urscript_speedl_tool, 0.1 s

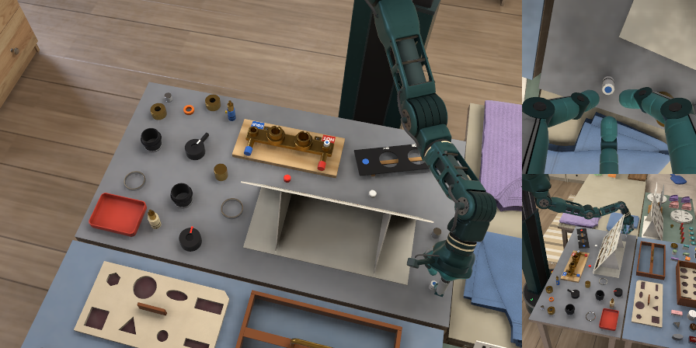R 382 1263 482, 0 100 0, 39 0 92, 26, tips 0 -21 152, 18 11 152, -18 11 152. Base. Camera 1321, -3 85 53, 100 3 0

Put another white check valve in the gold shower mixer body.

speedl(in_tool([0.023, -0.015, 0.049, 0.00, 0.00, 0.00]), a=5)
rq_move(212)
set_thumb([0.000, 0.000, 0.000])
set_index([0.000, 0.000, 0.000])
set_middle([0.000, 0.000, 0.000])
set_base([0.000, 0.000, 0.00])
